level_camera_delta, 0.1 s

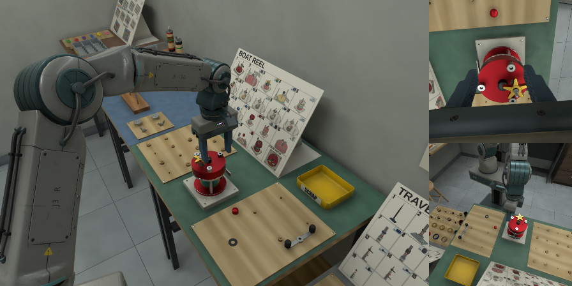R -24 555 682, 0 100 -1, -85 0 -52, 61. Camera 731, -3 61 79, 100 5 0

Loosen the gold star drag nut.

R473493521500524500500
